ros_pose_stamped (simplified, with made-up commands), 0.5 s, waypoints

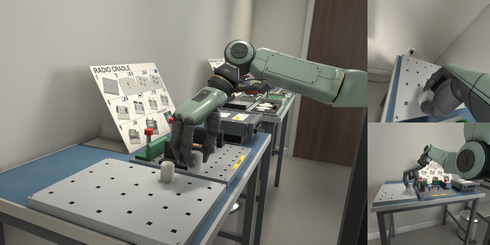R 413 -187 910, 2 0 -100, 99 13 2, 24, tips 19 34 149, 31 77 150, 8 77 149, -13 52 67. Base. Camera 737 384 1157, -44 -87 -24, -90 44 5
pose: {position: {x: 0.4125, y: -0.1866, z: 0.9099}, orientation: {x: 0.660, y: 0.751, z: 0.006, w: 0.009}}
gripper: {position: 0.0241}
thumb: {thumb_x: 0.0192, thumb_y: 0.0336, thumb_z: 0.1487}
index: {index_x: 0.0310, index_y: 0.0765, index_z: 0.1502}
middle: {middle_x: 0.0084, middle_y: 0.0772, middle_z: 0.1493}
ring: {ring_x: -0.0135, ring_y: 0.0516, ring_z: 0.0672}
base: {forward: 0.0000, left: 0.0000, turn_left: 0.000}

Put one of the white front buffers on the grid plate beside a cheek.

pose: {position: {x: 0.3073, y: -0.2261, z: 0.9047}, orientation: {x: 0.584, y: 0.812, z: 0.003, w: 0.006}}
gripper: {position: 0.0093}
thumb: {thumb_x: 0.0219, thumb_y: 0.0527, thumb_z: 0.1436}
index: {index_x: 0.0291, index_y: 0.0650, index_z: 0.1467}
middle: {middle_x: 0.0081, middle_y: 0.0698, middle_z: 0.1464}
ring: {ring_x: -0.0134, ring_y: 0.0518, ring_z: 0.0670}
base: {forward: -0.0001, left: 0.0000, turn_left: 0.000}
